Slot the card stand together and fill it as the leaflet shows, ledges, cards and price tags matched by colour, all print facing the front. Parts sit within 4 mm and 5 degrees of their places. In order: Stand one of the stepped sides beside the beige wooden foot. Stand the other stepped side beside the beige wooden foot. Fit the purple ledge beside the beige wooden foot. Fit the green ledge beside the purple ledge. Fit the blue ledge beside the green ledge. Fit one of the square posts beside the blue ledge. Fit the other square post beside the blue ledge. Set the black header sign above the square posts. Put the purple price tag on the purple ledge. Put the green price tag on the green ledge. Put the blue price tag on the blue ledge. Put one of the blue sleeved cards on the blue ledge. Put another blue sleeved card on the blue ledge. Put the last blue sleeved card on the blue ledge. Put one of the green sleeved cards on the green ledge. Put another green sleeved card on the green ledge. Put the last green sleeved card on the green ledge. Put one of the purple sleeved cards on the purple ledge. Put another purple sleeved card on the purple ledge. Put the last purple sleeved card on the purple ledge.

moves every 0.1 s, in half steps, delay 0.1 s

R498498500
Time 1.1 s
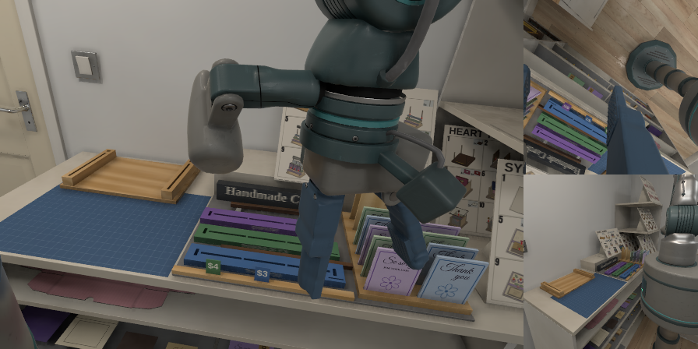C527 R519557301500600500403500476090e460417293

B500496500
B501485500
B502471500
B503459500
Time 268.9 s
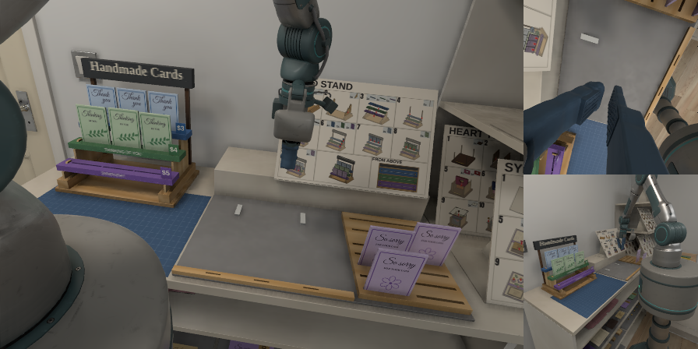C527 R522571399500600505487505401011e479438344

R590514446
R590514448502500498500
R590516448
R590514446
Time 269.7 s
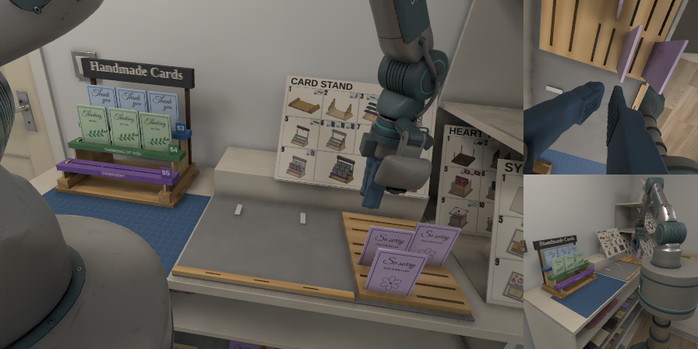C527 R565579374501600507487507401011e502449335

R549526471
R532528482
R515522490
R503514496
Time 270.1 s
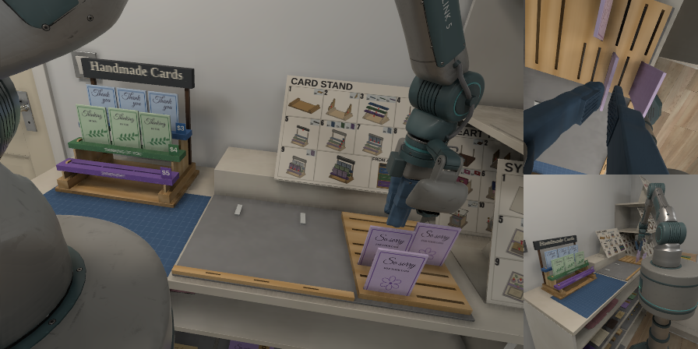C527 R575585369501600507487507401011e510455333

hold
R498500498
hold
hold
R500512498
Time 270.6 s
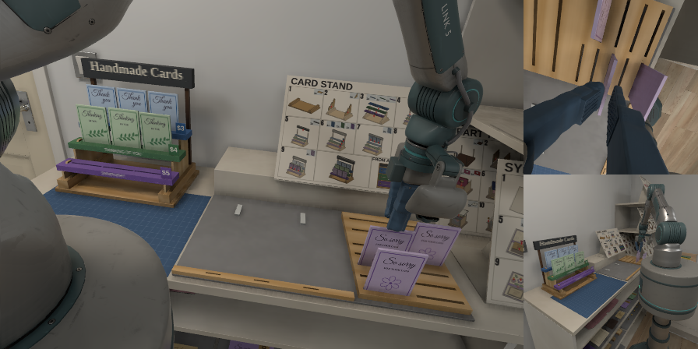C527 R575586369501600507487507401011e511457333

R500528500
R500542502
R500546502
R498540502
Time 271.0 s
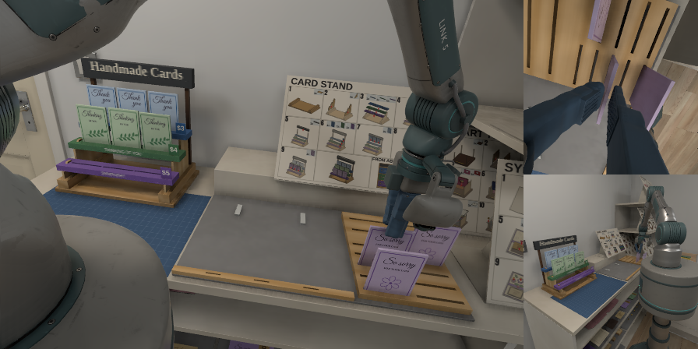C527 R575592369501600507487507401011e514460334

R498528502
R498512502
hold
hold
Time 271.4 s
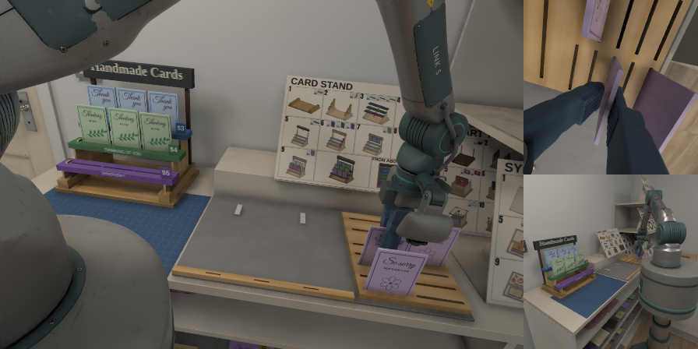C527 R575599370501600507487507401011e516465336

R497496496500500500489
hold
R500498498
hold
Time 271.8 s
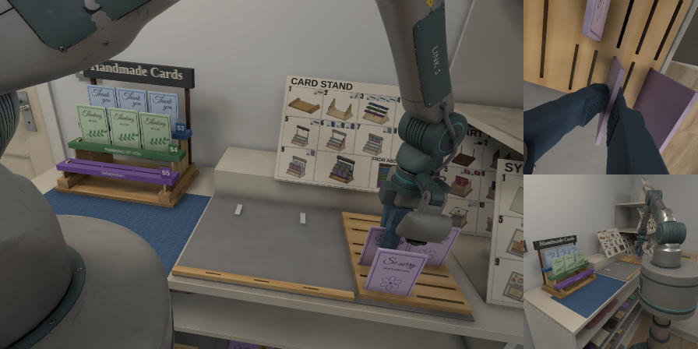C527 R575599371501600507487507401004e516465336

hold
R499496494500500500500
hold
hold
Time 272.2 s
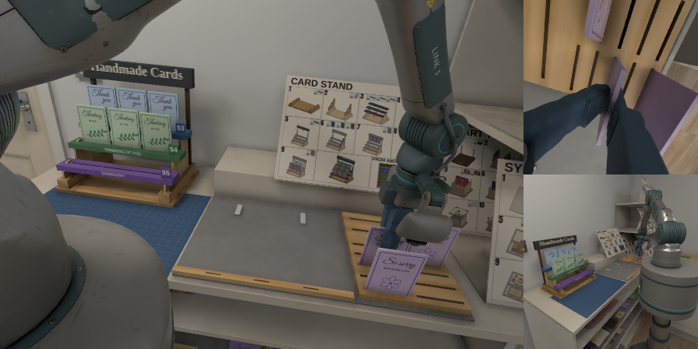C527 R575599371501600507487508401003e516465336

hold
R497486494
R497474494
R497458494
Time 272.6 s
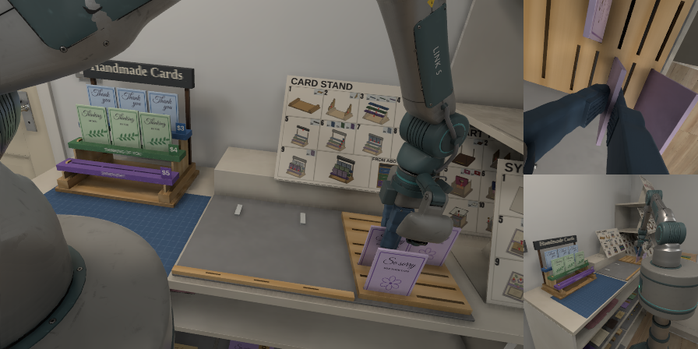C527 R575599371501600508487508401003e516464336

R494448497
R478448505
R455458514
R429470526
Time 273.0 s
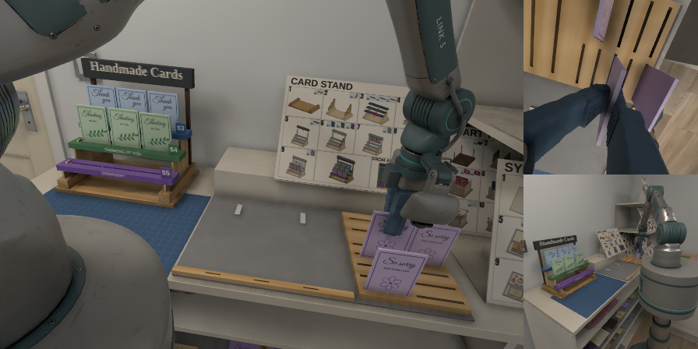C527 R575590370502600507487507401003e512458335

R408478534
R398486538
R396488540498500502500
R396490538
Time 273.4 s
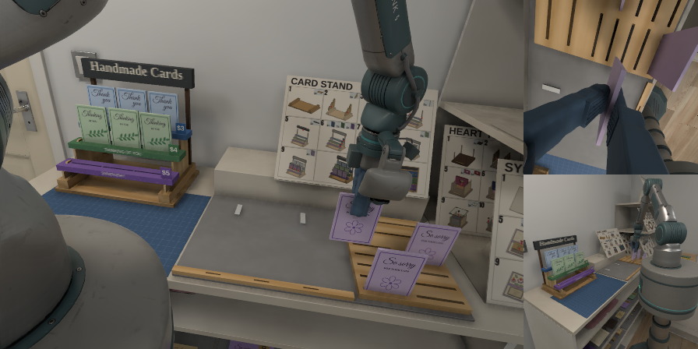C527 R555584378502600507487507401003e501449338

R396490536
R394490536
R392490537
R392490537498500502500
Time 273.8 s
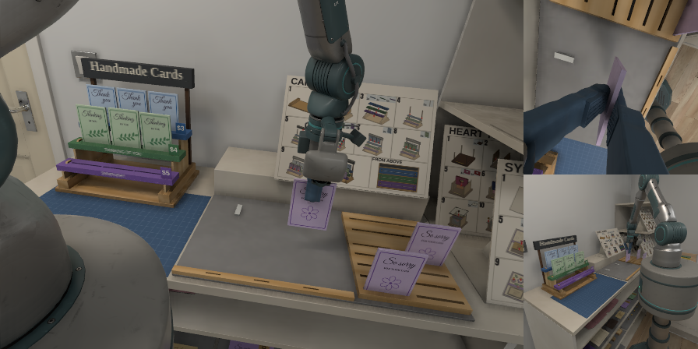C527 R533582387502600506487506401003e489443343

R394492536
R394492539
R392490539
R392488539
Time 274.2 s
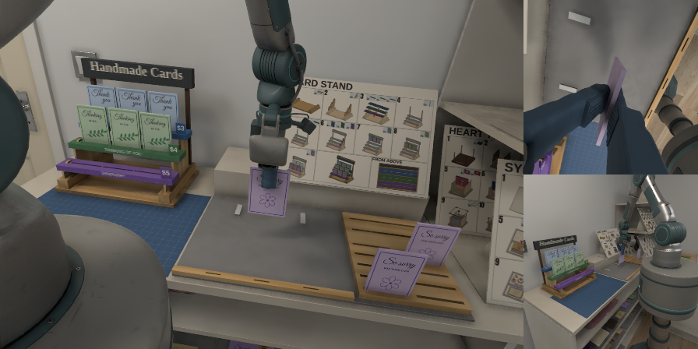C527 R509581396501600505487505401003e476439348

R392490539498500502500
R394490541
R395488541
R394490539
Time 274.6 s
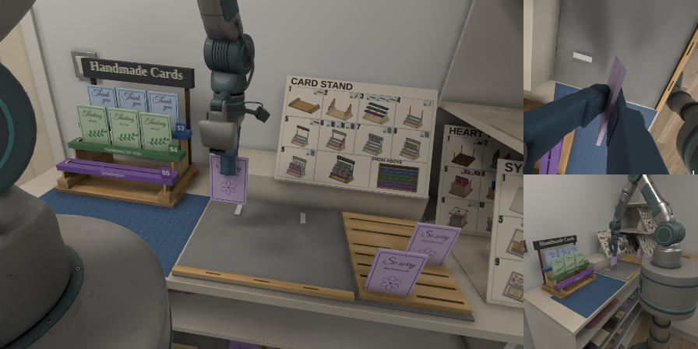C527 R486579405502600504487504401003e463437352

R394492537498500502500
R394494537
R394492539
R394490539
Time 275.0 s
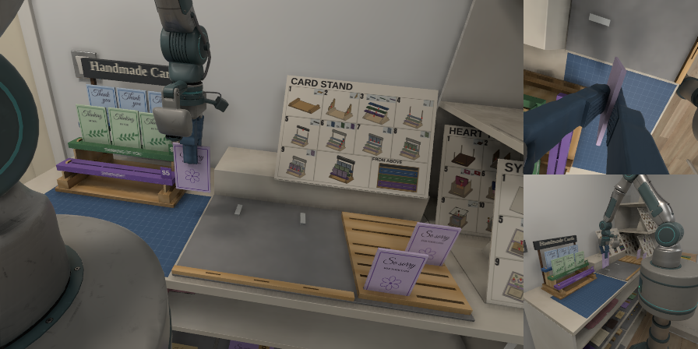C527 R466578412501600502486503401003e451437356

R395490541
R395490541498500502500
R395490541
R394490539
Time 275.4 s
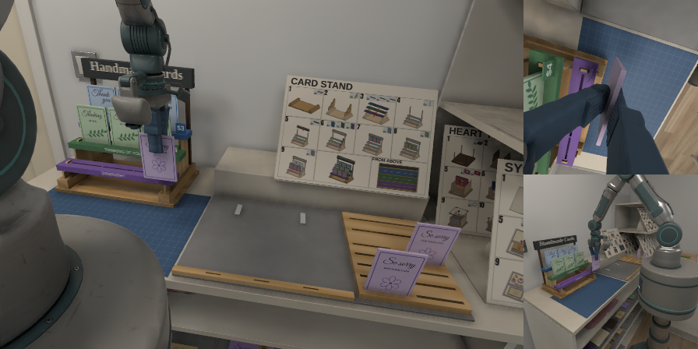C527 R440576422501600502486502401003e440439359

R392492539
R392492539
R393492541500500502500
R397490541498500502500
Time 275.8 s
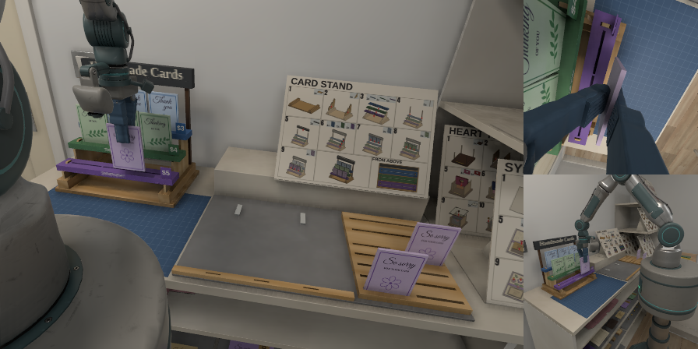C527 R417575431501600501486501401003e428443363

R398490538
R406494537
R416502532
R433512524
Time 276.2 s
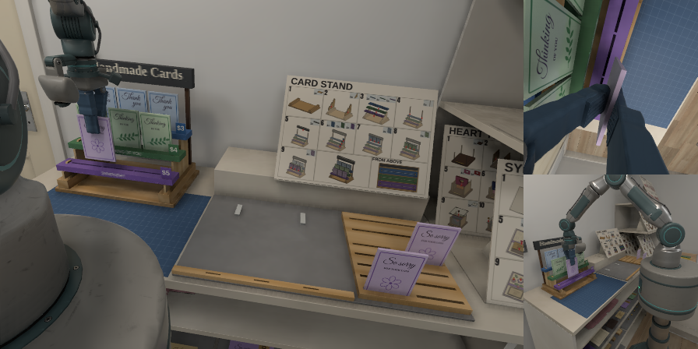C527 R395574440501600500486500401003e417450368

R454520515
R479520507
R494514503
R502508500
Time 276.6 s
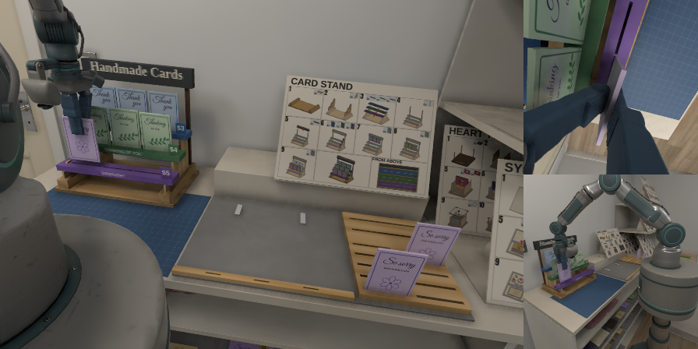C527 R384577444501600500486500401003e411456372

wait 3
R502496498
hold
R506496497
hold
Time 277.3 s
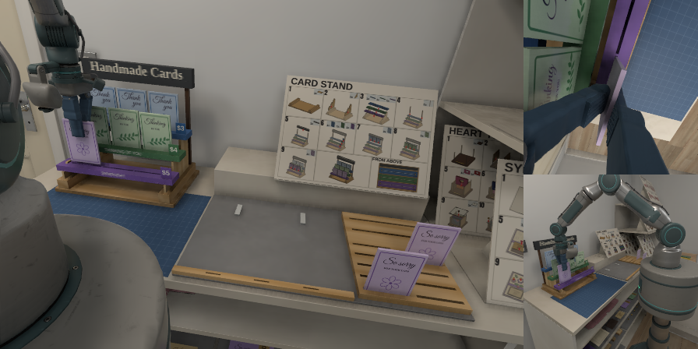C527 R384579444500600500486500401003e411457372

hold
hold
hold
R500502498
R500508498
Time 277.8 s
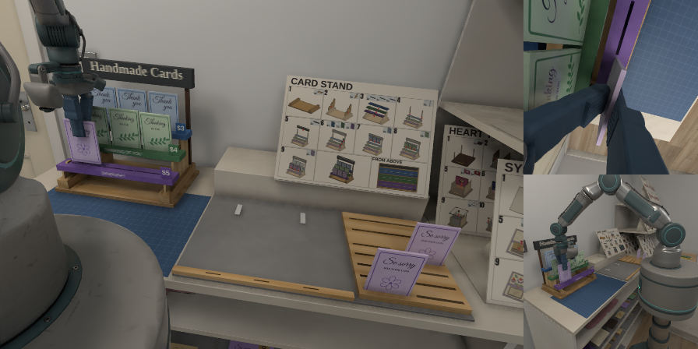C527 R384579444500600500486500401003e411457372

R500508498
R502504498
R501502496
R502504498
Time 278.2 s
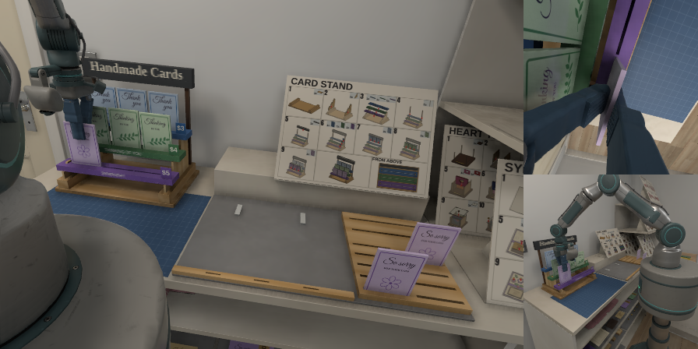C527 R384581444500600500486500401003e411458373

R502504498
R502506498
R504506497
R504506497
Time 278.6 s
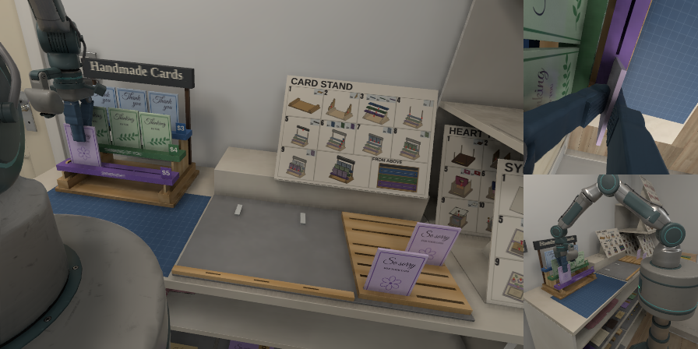C527 R384582444500600500486500401003e411459373

R502504498
R502504498
R502502498
R502500498
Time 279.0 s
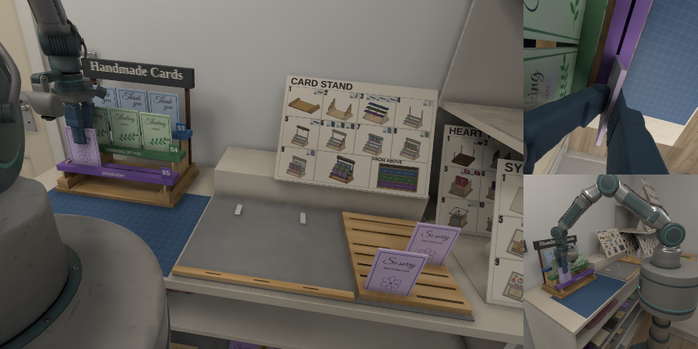C527 R384584444500600500486500401003e410459374

R502498498
hold
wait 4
R502496498500500500507
hold
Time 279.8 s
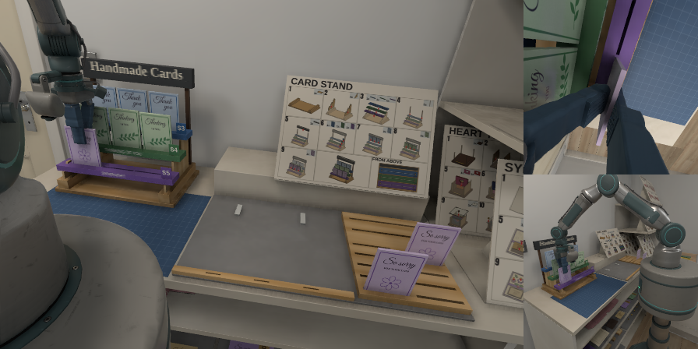C527 R384584444500600500486500401003e410460374

R502498498500500500514
R501498496500500500507
hold
hold
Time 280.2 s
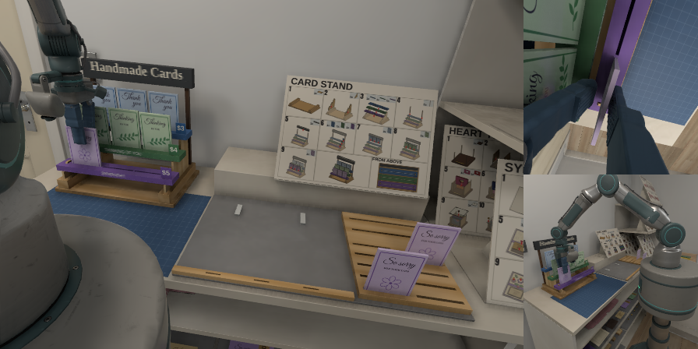C527 R384584444500600500486500401018e410459374

R500498498
hold
hold
R501496494
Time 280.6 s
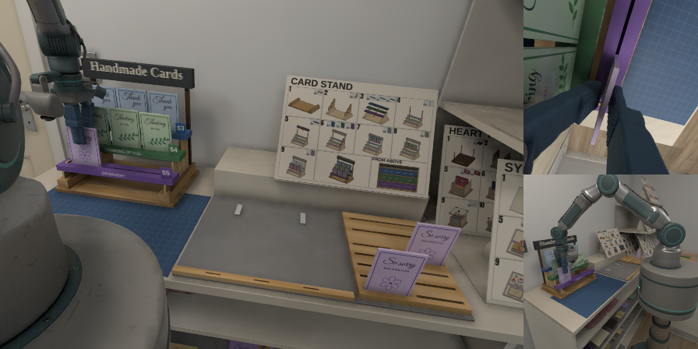C527 R384584444500600500486500401013e410460374

R501492492
R499484494
R500470498
R502454498
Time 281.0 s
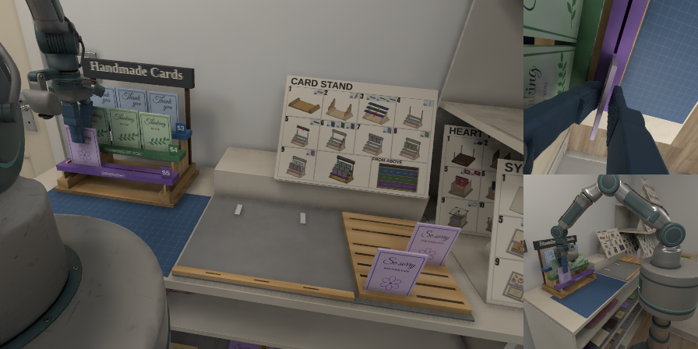C527 R384582443500600500486500401013e410458373

R503444495
R503444495
R511448492500500500503
R526458484500500500503
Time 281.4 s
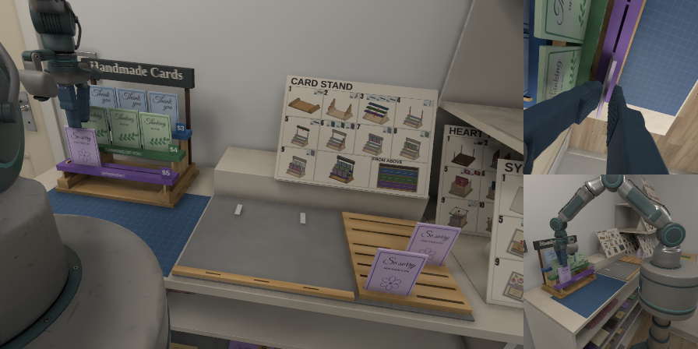C527 R384572442500600500486500401013e412453369

R551468473500500500503
R577484461500500500495
R595496455
R600502452
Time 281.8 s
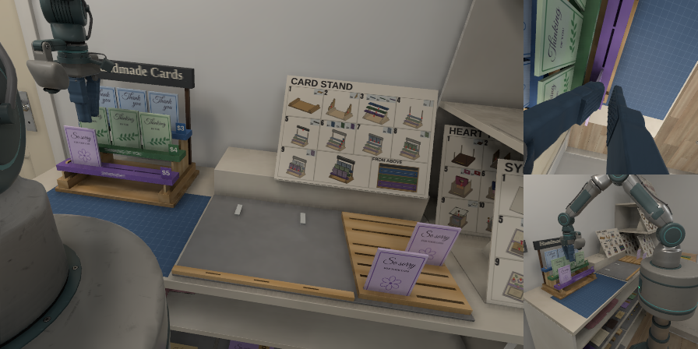C527 R397566436500600501486501401011e418445363

R599504454
R599508454
R598510450500500498500
R598508446
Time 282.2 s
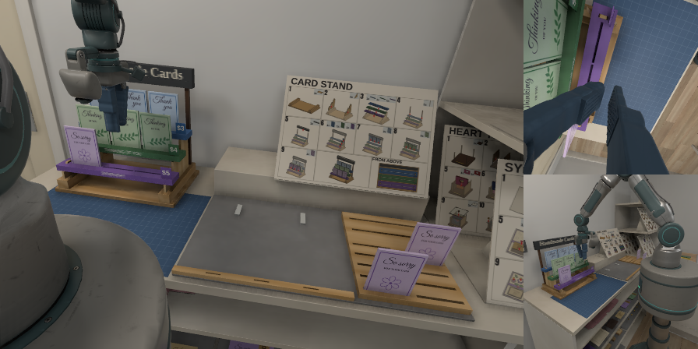C527 R418568426500600501487501401011e429438358

R596506447502500498500
R596504449
R598504450
R598506452
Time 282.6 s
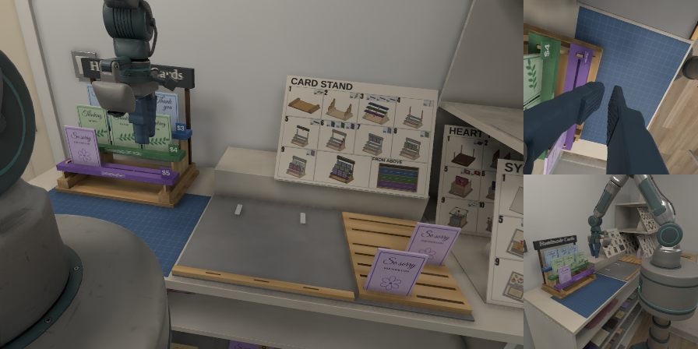C527 R437569416500600502487502401011e438434352

R598506452500500498500
R601502454
R601500454502500498500
R601502454
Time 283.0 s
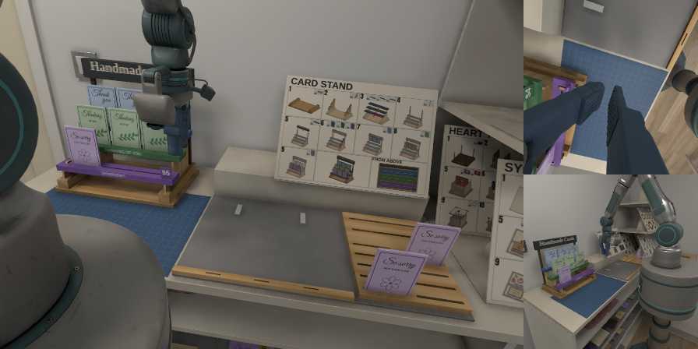C527 R462571405500600503487503401011e449431347

R599504452
R598504450502500498500
R598504449
R598504451
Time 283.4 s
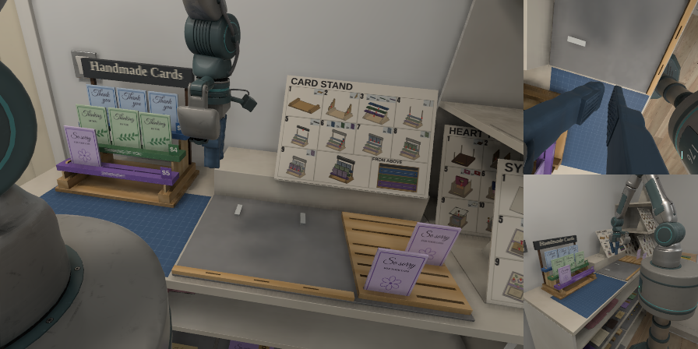C527 R484572395500600504487504401011e459430342

R599506453
R599506453
R598506451502500498500
R598506451
